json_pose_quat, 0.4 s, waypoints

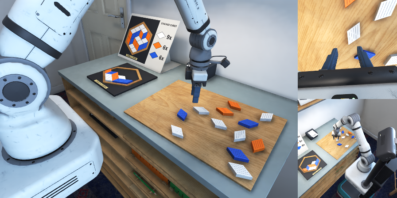R 583 -82 71, 0 1 -100, -74 -67 0, 45. Base. Camera 36 -431 466, 55 63 -54, 74 -67 -2
{"arm": {"position": [0.583, -0.082, 0.071], "rotation": [0.002, -0.915, 0.403, 0.003], "gripper": 0.045}, "base": [0.000, 0.000, 0.000]}

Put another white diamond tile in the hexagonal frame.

{"arm": {"position": [0.587, -0.114, 0.043], "rotation": [0.001, -0.918, 0.396, 0.002]}}
